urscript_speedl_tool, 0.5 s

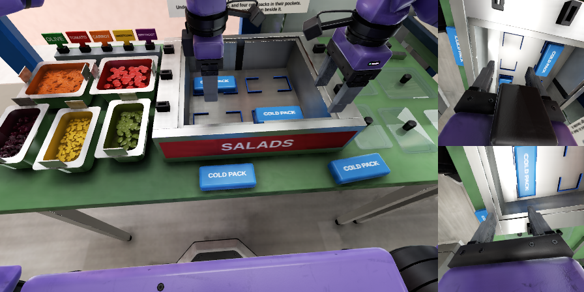R 233 305 322, -1 100 1, -10 -1 99, 68. L -20 310 359, 0 100 1, -7 -1 100, 68. Base. Head -4 58. Camera 1237, 0 85 53, 100 0 0

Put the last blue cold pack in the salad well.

speedl(in_tool([-0.111, -0.149, 0.004, 0.00, 0.01, -0.10]), a=5) # right
rq_move(69) # right
speedl(in_tool([-0.037, -0.200, -0.012, 0.00, 0.00, 0.02]), a=5) # left
rq_move(69) # left
set_base([0.000, 0.000, 0.000])
set_head([0.00, 0.00])
